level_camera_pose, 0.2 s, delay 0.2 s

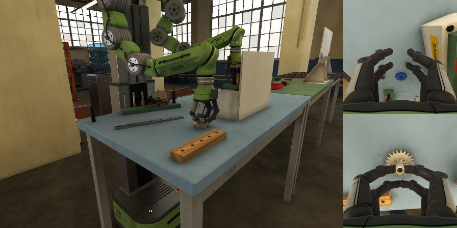R 125 235 704, 0 100 0, 77 0 64, 12, tips 19 -13 130, 18 14 130, -18 6 130, -18 -6 130. L 373 113 1150, 0 100 0, 39 0 -92, 30, tips 18 23 147, 18 -23 147, -18 -23 147, -18 23 147. Base. Camera 1118, -1 27 96, 100 3 0
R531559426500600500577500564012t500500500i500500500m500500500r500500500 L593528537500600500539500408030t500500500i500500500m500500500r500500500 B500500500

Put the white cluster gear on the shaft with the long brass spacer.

R531557426500600500577500564000t500509495i500488493m500489493r500511493 Lt500499500
